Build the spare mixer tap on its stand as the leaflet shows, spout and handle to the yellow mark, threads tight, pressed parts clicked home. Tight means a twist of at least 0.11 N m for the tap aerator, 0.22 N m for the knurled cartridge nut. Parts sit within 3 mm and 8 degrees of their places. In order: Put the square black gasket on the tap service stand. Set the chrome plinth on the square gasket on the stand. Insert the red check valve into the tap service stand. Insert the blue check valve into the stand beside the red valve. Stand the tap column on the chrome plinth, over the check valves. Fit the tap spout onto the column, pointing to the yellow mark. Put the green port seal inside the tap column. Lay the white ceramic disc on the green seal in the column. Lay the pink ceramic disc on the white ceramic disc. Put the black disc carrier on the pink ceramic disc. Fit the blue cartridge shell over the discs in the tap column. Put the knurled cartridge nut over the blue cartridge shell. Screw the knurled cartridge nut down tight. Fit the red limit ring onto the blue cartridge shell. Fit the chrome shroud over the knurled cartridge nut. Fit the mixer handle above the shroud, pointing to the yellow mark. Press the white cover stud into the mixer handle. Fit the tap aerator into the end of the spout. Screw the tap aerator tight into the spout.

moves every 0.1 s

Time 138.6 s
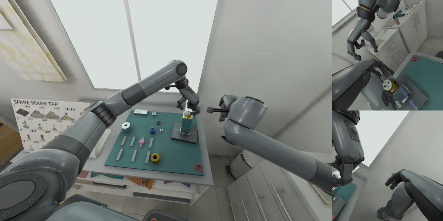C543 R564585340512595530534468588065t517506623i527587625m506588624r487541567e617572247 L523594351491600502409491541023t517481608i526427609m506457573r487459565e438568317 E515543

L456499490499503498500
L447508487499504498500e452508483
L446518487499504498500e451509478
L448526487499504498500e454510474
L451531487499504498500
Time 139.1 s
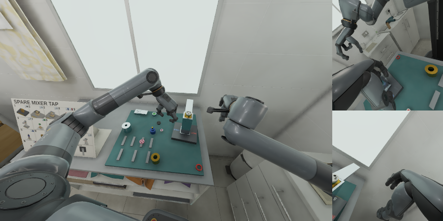C543 R565585340512595530534468588065t517506623i527587625m506588624r487541567e618572247 L497602345495600502412495547023t517481608i526427609m506456575r487459566e414573307 E515543

L452533488499504498500
L452534488498503499500
L452534488498503499500
L454533488499504498500
L457531489
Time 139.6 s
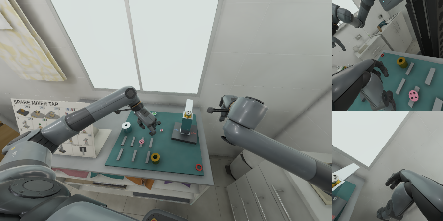C543 R564585340512595530534468588065t517506623i527587625m506588624r487541567e618572247 L471620338499600501415499553023t517481608i526427609m506456575r487459566e395576290 E515543

L468526492499502499500
L481521495499502500500
L491512498
hold
hold
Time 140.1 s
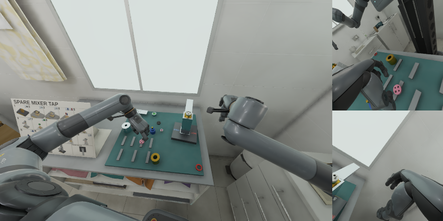C543 R564585340512595530534468588065t517506623i527587625m506588624r487541567e618572247 L463627336500600500416500554023t517481608i526427609m506456575r487459566e390576284 E515543

hold
hold
L501505500
L501511501
L500517501501500499500
L500522500
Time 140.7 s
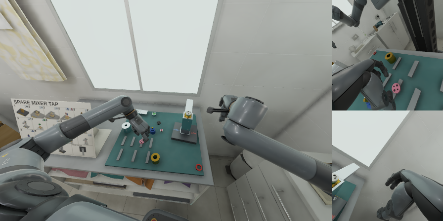C543 R564585340512595530534468588065t517506623i527587625m506588624r487541567e618572247 L464632337500600500416500554023t517481608i526427609m506456575r487459566e391578284 E515543

L500521500
L500518500
L500514500
L500510500
L500505500
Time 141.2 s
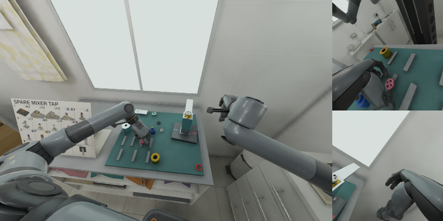C543 R564585340512595530534468588065t517506623i527587625m506588624r487541567e618572247 L464641337500600501416500554023t517481608i526427609m506456575r487459566e393582283 E515543

hold
hold
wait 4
Lt500495500i499505500
hold
Li499505500
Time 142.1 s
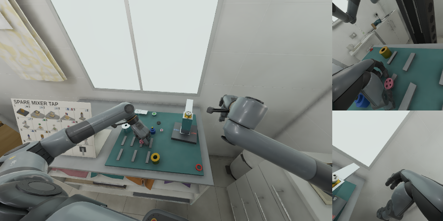C543 R564585340512595530534468588065t517506623i527587625m506588624r487541567e618572247 L464641337500600501416500554017t517477608i526431609m506456575r487459566e393582283 E515543

Li499505500
Lt500498500i499505500
Li499505500
Lt500501499i500501499
Lt501499499i500502499m500500499r500500499
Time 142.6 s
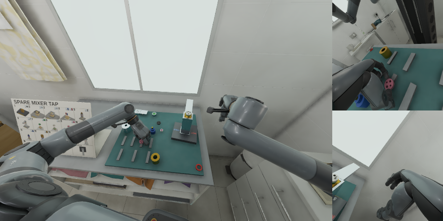C543 R564585340512595530534468588065t517506623i527587625m506588624r487541567e618572247 L464641337500600501416500554014t517477608i526435609m506456575r487459566e393582283 E515543

Lt501495498i500504497m500500497r500500497
Lt501494498i500506497
Lm500500497r500500497
Lt500494499i499507498m500500497r500500497
Lm500500497
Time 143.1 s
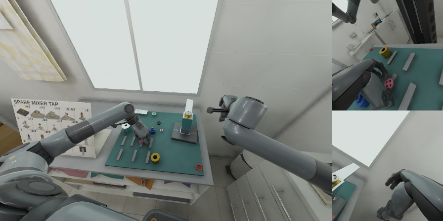C543 R564585340512595530534468588065t517506623i527587625m506588624r487541567e618572247 L464641337500600501416500554012t517474608i526436609m506456570r487459562e393582283 E515543

Lt501494498m500500497r500500497
Lm500500497r500500497
L500497500
L500490500m500500497r500499497
L500480500500501500500
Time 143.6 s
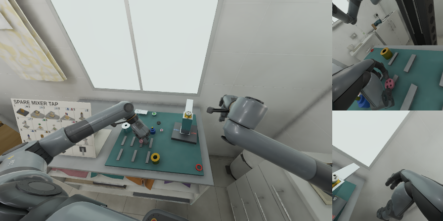C543 R564585340512595530534468588065t517506623i527587625m506588624r487541567e618572247 L464638337500600501416500555012t517474608i526436609m506456566r487459558e392581283 E515543

L500470500
L505460500500501500500m500499498r500499499e497485507
L513452503500502500500e502484514
L526452507
L541461510499502500500
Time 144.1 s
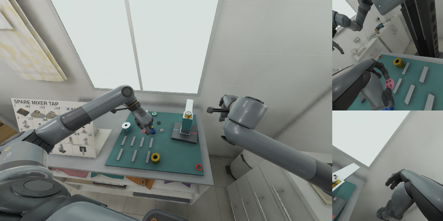C543 R565585340512595530534467588065t517506623i527587625m506588624r487541567e618572247 L472615339500600501418500557012t517474608i526436609m506455564r486458556e393574289 E515543

L551470512499503500500
L556475514500503500500
L557477514500503500500
L556477514500503500500
L556477514500503499500
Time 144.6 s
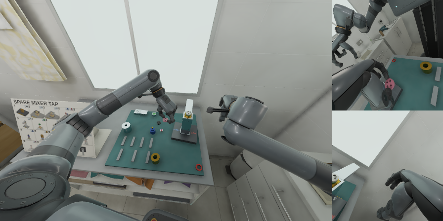C543 R564585340512595530534468588065t517506623i527587625m506588624r487541567e618572247 L502602346500600500421500562012t517474608i526436609m506455564r486458556e417575308 E515543

L556477514501502499500
L554478513501502499500
L548480511501502500500
L538486509501502500500
L526494507
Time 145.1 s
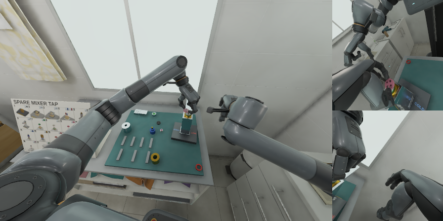C543 R564585340512595530534468588065t517506623i527587625m506588624r487541567e617572247 L527592352499600500424500565012t517474608i526436609m506455564r486458556e443567318 E515543

L515500505
L505501502500500499500
hold
hold
hold
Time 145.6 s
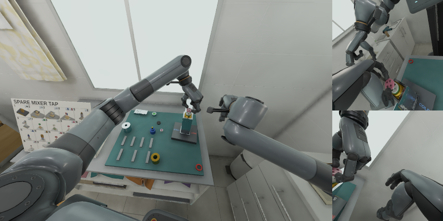C543 R564585340512595530534468588065t517506623i527587625m506588624r487541567e618572247 L530592353500600500424500565012t517474608i526436609m506455564r486458556e447566319 E515543

L500500500502500499500
L500500500504500499500
L499500500506500499500
L499501500507500499500e490499500
L500502500506500499500
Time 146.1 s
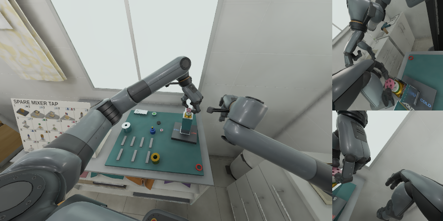C543 R564585340512595530534468588065t517506623i527587625m506588624r487541567e618572247 L530592353502600509424496565012t517474608i526436609m506455564r486458556e444566319 E515543

L500502500
L500501500501500500500
hold
L500500500
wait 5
L499501499501501500500
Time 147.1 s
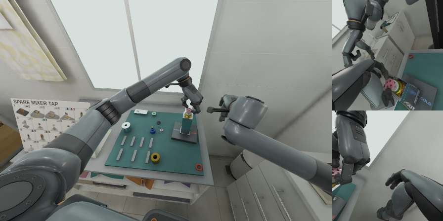C543 R564585340512595530534468588065t517506623i527587625m506588624r487541567e618572247 L530593354502599511424495565012t517474608i526436609m506455564r486458556e443567318 E515543

L499502499
L500504500
L500504500
L500504500
L500504500
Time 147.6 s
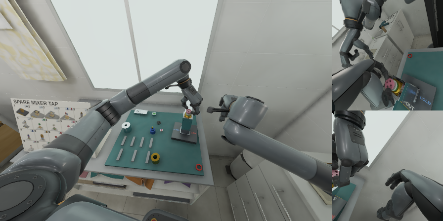C543 R564585340512595530534468588065t517506623i527587625m506588624r487541567e618572247 L529595353502599512425494565012t517474608i526436609m506455564r486458556e442567318 E515543

L500504500
L500505500
L500505499
L500504499
hold
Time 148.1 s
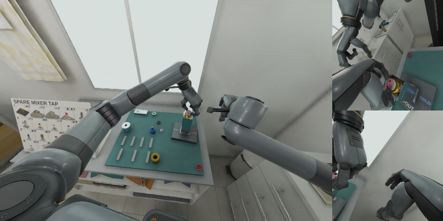C543 R564585340512595530534468588065t517506623i527587625m506588624r487541567e618572247 L530597354502599512425494565012t517474608i526436609m506455564r486458556e442568318 E515543

hold
R499502507498493501500 L500502500t501497499i500504499
R498504516496484501500 L500501500t501500500i500501500
R498507524494476501500 Lt500501500i500499500
R497508530492470501500 Lt500502500i500498500
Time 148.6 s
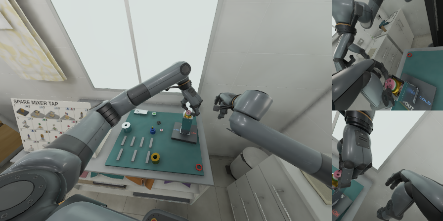C543 R563588348504597525509475596065t517506623i527587625m506588624r487541567e619570246 L530597354502599512425494565013t517475608i526435609m506455564r486458556e442568318 E515543

R496508533491467501500 Lt499503501i500497500
R496507534492467500500 Lt500504501i501497500
R495508534492466499500 Lt500508501i501493500m500501504r500501504
R494508534492466498500 L499498500t501505500m500500506r500502506
R494507535493467497500 L498492501t500502499m500500506r500502507
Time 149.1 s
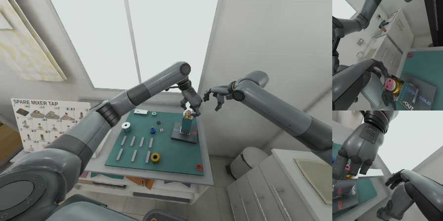C543 R560593365496600507450492586065t517506623i527587625m506588624r487541567e614563259 L529596353502599512425494565024t517482609i526427609m506456568r487459561e442568318 E515543

R494507533494468496500 L495486502m500500506r500501506
R493506526495473496500 L484486508499499500500t500499499m500501505r500500504
R494504518497480496500 L471492514498498500500m500501504r500500503
R497501509499490498500 L459505519497496500500
R499500503500497499500 L454518522497496500500m500500501
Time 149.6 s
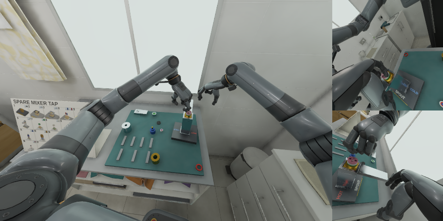C543 R558595375500600499422501563065t517506623i527587625m506588624r487541567e599559277 L515594360502600509422496562023t517481608i526427609m506456574r487460566e436567317 E515543

L454529522497496501500m500500501
L457534521497497501500
L458537521497497501500
L459538520497496501500
L464542518497496500500e493506495
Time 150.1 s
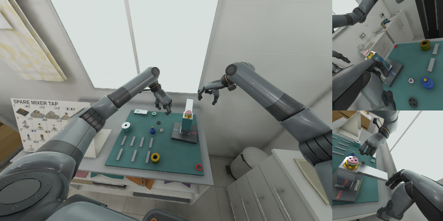C543 R558595375500600499422501563065t517506623i527587625m506588624r487541567e599559277 L492614371501600503418499557023t517481608i526427609m506456575r487460567e427572314 E515543

L472544514498497500500
L484538508499498501500
L495529503499499501500
L499515501
L500505499
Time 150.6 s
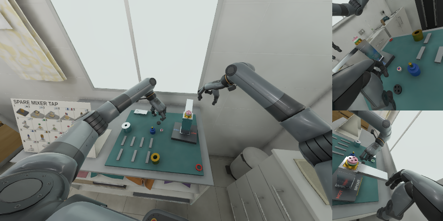C543 R558596375500600499422501563065t517506623i527587625m506588624r487541567e599559277 L486629374500600500417500555023t517481608i526427609m506456575r487460567e429576312 E515543

hold
hold
hold
hold
L501505500500499500500
L501511500
